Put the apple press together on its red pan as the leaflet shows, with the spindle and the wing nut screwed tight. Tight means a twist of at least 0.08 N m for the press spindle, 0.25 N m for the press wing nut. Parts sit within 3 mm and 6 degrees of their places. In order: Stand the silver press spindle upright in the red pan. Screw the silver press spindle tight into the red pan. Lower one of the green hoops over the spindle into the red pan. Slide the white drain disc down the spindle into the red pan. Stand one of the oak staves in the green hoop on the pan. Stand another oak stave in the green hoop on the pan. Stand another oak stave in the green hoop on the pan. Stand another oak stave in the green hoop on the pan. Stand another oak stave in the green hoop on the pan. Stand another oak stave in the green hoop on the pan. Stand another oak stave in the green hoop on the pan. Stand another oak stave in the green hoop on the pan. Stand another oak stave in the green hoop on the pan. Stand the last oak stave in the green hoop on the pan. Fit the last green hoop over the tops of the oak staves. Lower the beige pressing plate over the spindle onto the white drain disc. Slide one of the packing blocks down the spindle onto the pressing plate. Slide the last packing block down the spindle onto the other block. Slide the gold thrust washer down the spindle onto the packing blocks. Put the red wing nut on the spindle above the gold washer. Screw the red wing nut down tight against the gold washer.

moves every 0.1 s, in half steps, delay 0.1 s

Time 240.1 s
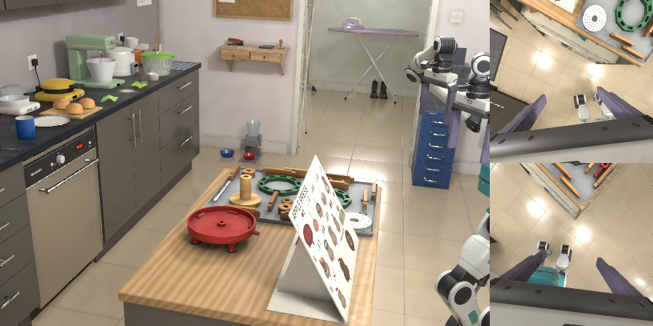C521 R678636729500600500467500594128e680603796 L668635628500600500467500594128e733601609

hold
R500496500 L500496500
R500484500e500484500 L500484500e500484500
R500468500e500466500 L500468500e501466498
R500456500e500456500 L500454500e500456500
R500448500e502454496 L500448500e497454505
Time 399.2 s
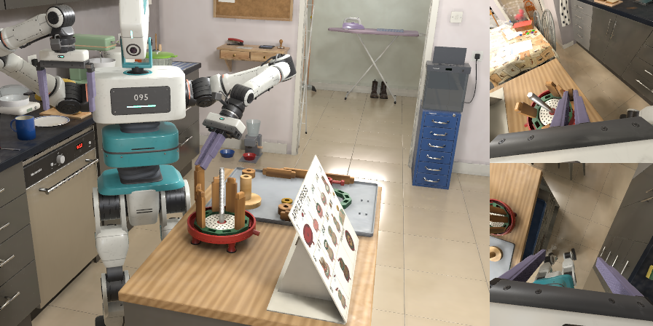C521 R372609641500600500400500508128e309572667 L470651632454571446424500565011e537592734

L521518482
L512510491
hold
hold
hold
hold
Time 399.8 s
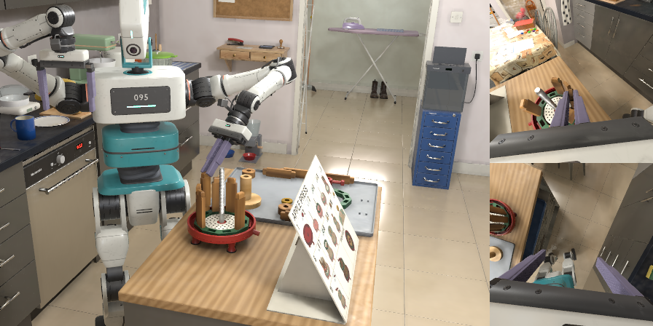C521 R372609641500600500400500508128e309572667 L474654629454571446424501565011e537595732

L500504500
L498508499
L499510497499498502500
L498510499
L500510500
L500510500
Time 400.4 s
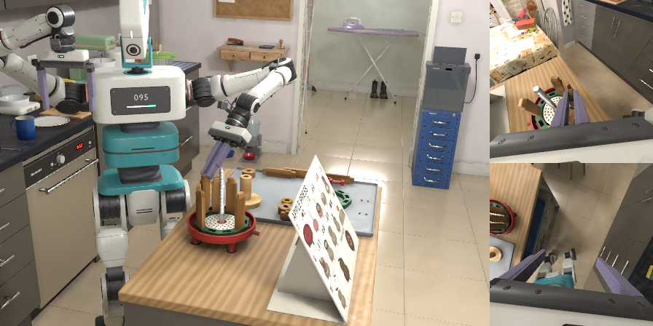C521 R372609641500600500400500508128e309572667 L474656629454570445423500564011e537595732

L500508500
L500510500
L500510500
L500508500
L500508500
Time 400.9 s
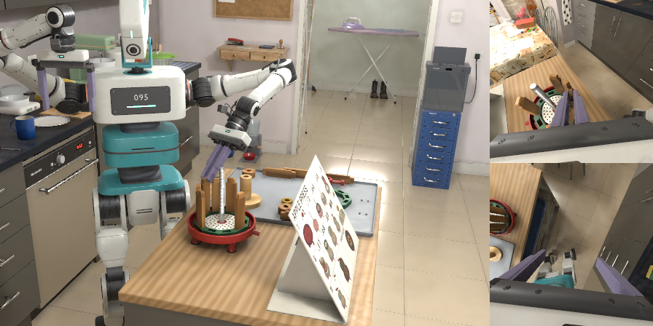C521 R372609641500600500400500508128e309572667 L474659629454570446423500564011e537596731

L500510500
L500510500
L500506500
hold
hold
L500500500500500500500
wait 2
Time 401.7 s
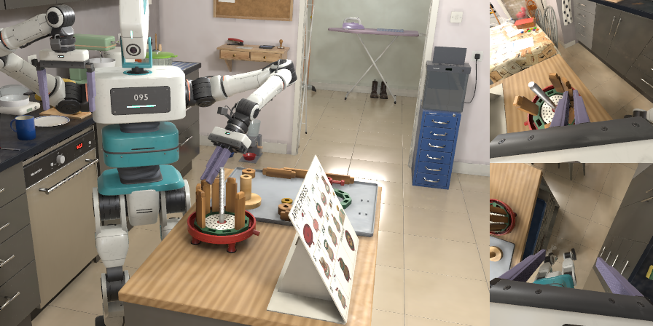C521 R372610641500600500400500508128e309572667 L474660629454570445423500564011e537597731

hold
L501500498500500500514
L501500498500500500507
hold
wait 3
L499498502
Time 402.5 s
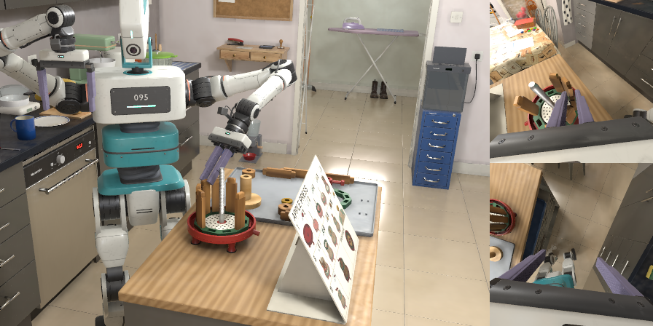C521 R372609641500600500400500508128e309572667 L474661628454570445423500564018e537597731

L501488503502500501500
L504472505
L506456506
L505444507
L503438504
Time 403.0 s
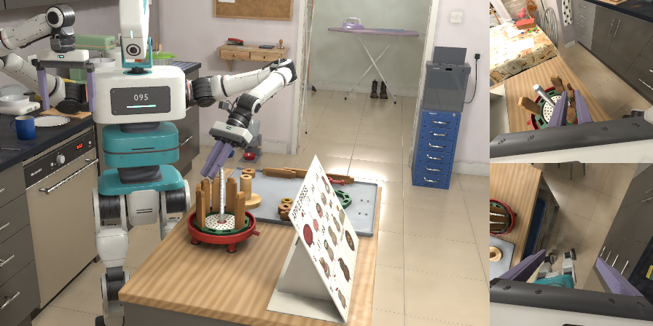C521 R372609641500600500400500508128e309572667 L474655629454570446423500564018e538596733

L500438500
L500448500
L500462500
L500482500
L500494500
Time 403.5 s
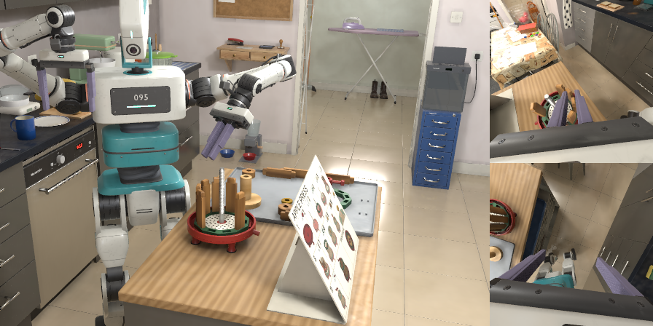C521 R372609641500600500400500508128e309572667 L475640630454570446423500564018e537593735

hold
hold
B500500499
B500500493
B500500481
L498500499 B500500467
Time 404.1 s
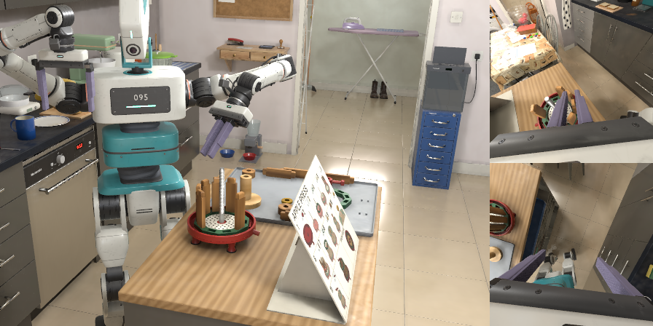C521 R370609642500600500401500510128e307572669 L472640628453570447425500566018e537592732

R497500501 L496500498 B500500455
L496500498 B500500445
R497500501 B500500436
L498500499500502500500 B500500430
B500500426
